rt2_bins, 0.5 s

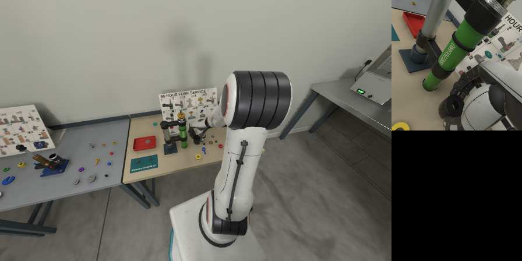R 532 -103 825, -1 0 -100, 93 37 -1, 45, tips 22 30 177, 34 97 178, 9 97 178, -15 61 80, -31 59 73. Base. Head -23 48. Camera 15 125 1521, 62 -26 -74, -39 -92 0

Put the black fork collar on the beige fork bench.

0 128 128 111 128 128 128 198 128 128 128 128 128 128 128 128 128 128 128 128 128 128 128 128 128 128 128 128
